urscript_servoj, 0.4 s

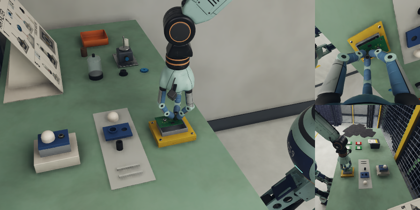R joints 5 14 112 1 45 42, 419 -34 70, 1 0 -100, 68 -73 1, 9, tips 0 -12 146, 11 6 146, -11 6 147. Torso joints 246. Base. Camera 552 716 620, -9 -82 -57, -99 12 -1
servoj([0.0793, 0.2375, 1.9596, 0.0166, 0.7774, 0.7297])
rq_move(239)
set_thumb([0.000, -0.012, 0.146])
set_index([0.011, 0.006, 0.146])
set_middle([-0.011, 0.006, 0.147])
set_torso([0.246])
set_base([0.000, 0.000, 0.0000])

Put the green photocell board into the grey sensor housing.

servoj([0.0934, 0.2387, 1.9924, 0.0198, 0.7436, 0.7344])
rq_move(255)
set_thumb([0.000, -0.005, 0.143])
set_index([0.001, 0.001, 0.141])
set_middle([0.001, -0.001, 0.140])
